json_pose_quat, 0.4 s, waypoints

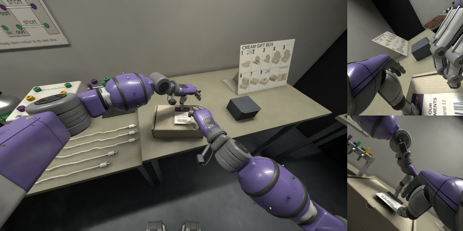R 469 -82 123, 61 20 -77, 72 25 64, 24, tips 15 27 124, 21 66 125, 4 66 126, -13 67 121. L 589 -88 108, 13 -24 -96, -47 84 -27, 88, tips 15 5 124, 21 -98 126, 4 -98 125, -13 -99 122. Base. Head 0 50. Camera 157 1 520, 65 0 -76, 0 -100 0
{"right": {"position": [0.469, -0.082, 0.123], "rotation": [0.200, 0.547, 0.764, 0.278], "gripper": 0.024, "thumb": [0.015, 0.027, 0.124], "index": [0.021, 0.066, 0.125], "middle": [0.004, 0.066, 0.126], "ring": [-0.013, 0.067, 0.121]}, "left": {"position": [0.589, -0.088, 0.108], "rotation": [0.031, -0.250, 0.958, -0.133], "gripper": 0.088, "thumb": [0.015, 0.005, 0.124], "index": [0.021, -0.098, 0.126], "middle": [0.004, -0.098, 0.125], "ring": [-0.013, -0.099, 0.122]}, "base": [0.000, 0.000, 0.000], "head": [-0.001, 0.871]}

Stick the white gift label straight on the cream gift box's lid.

{"right": {"position": [0.470, -0.103, 0.106], "rotation": [0.181, 0.472, 0.806, 0.308], "thumb": [0.015, 0.026, 0.124], "index": [0.021, 0.067, 0.125]}, "left": {"position": [0.590, -0.087, 0.098], "rotation": [0.036, -0.245, 0.958, -0.143], "gripper": 0.073, "thumb": [0.007, -0.004, 0.125], "index": [0.021, -0.097, 0.126]}, "head": [0.001, 0.870]}
